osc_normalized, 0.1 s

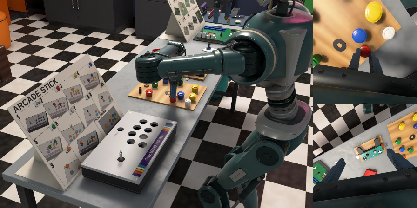R 353 -222 1147, 0 0 -100, 0 100 0, 110. L 375 137 896, 0 0 -100, -66 75 0, 23. Base. Camera -300 1214 1629, 49 -69 -53, -81 -58 1

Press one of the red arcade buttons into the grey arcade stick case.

[0.000, 0.000, 0.000, 0.000, 0.000, 0.000, -1.00, 0.000, 0.000, 0.000, 0.000, 0.000, 0.000, 0.99, 0.000, 0.000, 0.000]
